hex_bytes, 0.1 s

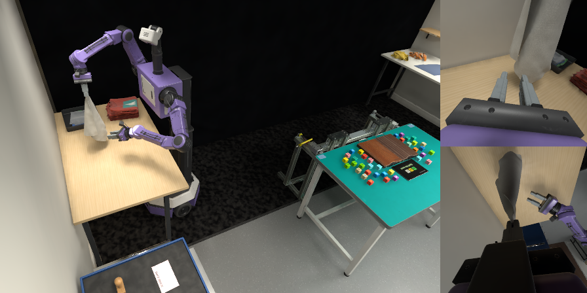R -728 978 1543, 10 96 -28, 94 0 34, 2. L -607 1242 1488, -93 33 17, 19 2 98, 28. Base. Camera 2219, 5 65 76, 100 -8 0

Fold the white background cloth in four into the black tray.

7FE7E87FE8267F7883FFF7FE82681A8258267E3B3F800800800
